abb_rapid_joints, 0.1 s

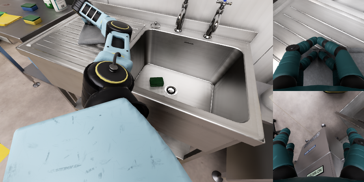R joints 144 54 -126 110 -59 91 136, 418 -242 1033, 0 0 -100, 0 100 0, 112, tips 19 -66 131, 19 66 131, -19 66 131, -19 -66 131. L joints 67 64 96 51 143 56 -138, 98 950 938, 18 76 -62, 97 -23 0, 0, tips 19 2 132, 19 -8 132, -19 -9 133, -19 8 133. Torso joints 610. Camera 77 71 1301, 20 56 -80, 94 -34 0
T_ROB_R: MoveAbsJ [144.2,54.1,-125.9,109.6,-59.2,91.1,136.0], vmax, fine, tool0;
T_ROB_R: g_MoveTo 111.7;
T_ROB_R: Set_thumb [18.6,-65.9,131.1];
T_ROB_R: Set_index [18.6,65.8,131.2];
T_ROB_R: Set_middle [-18.6,65.8,131.2];
T_ROB_R: Set_ring [-18.6,-65.8,131.2];
T_ROB_L: MoveAbsJ [67.5,63.6,96.0,51.2,142.6,55.7,-138.0], vmax, fine, tool0;
T_ROB_L: g_MoveTo 0.0;
T_ROB_L: Set_thumb [18.7,2.5,131.7];
T_ROB_L: Set_index [18.6,-7.7,132.4];
T_ROB_L: Set_middle [-18.6,-9.3,132.7];
T_ROB_L: Set_ring [-18.6,7.5,132.5];
Set_torso [609.7];

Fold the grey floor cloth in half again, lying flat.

T_ROB_R: Set_thumb [18.6,-65.8,131.2];
T_ROB_R: Set_index [18.6,65.7,131.2];
T_ROB_R: Set_middle [-18.6,65.7,131.2];
T_ROB_R: Set_ring [-18.6,-65.7,131.2];
T_ROB_L: MoveAbsJ [67.8,63.0,95.3,52.4,142.9,55.8,-137.8], vmax, fine, tool0;
T_ROB_L: Set_thumb [18.7,-12.4,123.5];
T_ROB_L: Set_index [18.6,15.0,119.9];
T_ROB_L: Set_middle [-18.6,15.7,119.7];
T_ROB_L: Set_ring [-18.6,-16.8,119.6];
